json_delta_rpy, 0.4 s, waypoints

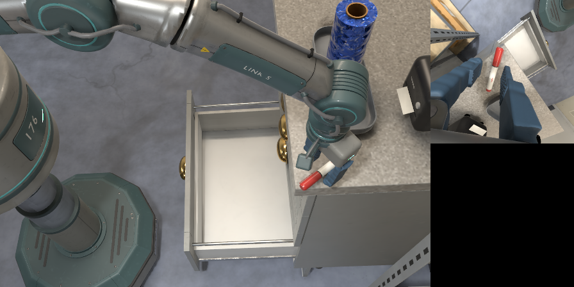R 755 -120 941, -3 7 -100, -59 80 7, 39. Camera 618 -502 1721, -6 48 -87, 100 -2 -8

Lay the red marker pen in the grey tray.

{"arm": {"position": {"x": 0.8, "y": 2.6, "z": -56.2}, "rotation": {"roll": 0.2, "pitch": -2.0, "yaw": -0.5}}}
